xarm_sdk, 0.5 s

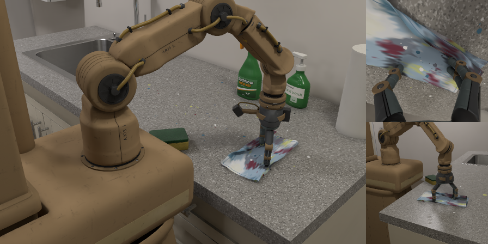R 435 -95 15, 2 1 -100, 79 62 3, 79, tips 0 -50 122, 10 43 123, -10 43 123. Camera -255 -535 505, 60 65 -46, 73 -68 0
arm.set_servo_cartesian([434.9, -94.6, 14.6, 178.5, 0.1, 128.0])
arm.set_gripper_position(636)
arm.move_thumb(0.0, -50.5, 121.9)
arm.move_index(9.7, 43.2, 123.2)
arm.move_middle(-9.7, 43.2, 123.1)

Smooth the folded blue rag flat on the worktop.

arm.set_servo_cartesian([441.3, -89.8, 13.6, 178.5, 0.1, 128.0])
arm.set_gripper_position(743)
arm.move_thumb(0.0, -54.2, 122.4)
arm.move_index(9.7, 51.8, 123.3)
arm.move_middle(-9.7, 51.9, 123.3)
